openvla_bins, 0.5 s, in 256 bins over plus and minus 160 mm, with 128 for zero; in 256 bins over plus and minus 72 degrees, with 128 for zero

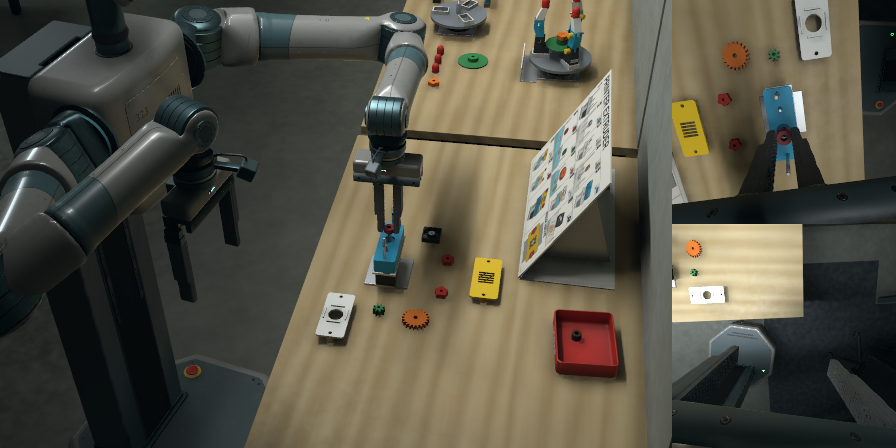R -195 64 1482, 5 78 63, -40 59 -70, 128. L 107 2 1917, 5 78 63, -97 -10 20, 21. Base. Camera 1333, -5 -78 -63

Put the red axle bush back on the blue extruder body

128 128 128 128 128 128 255 129 134 132 128 128 128 19 128 128 128
